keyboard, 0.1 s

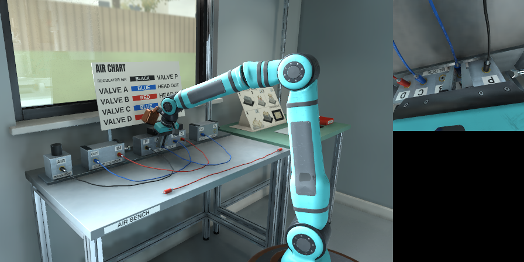R -162 424 1378, -28 92 29, -72 0 -70, 13. Camera 483, 0 25 97, 100 -1 0

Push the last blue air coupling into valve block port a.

> a2 r1 w2 x13
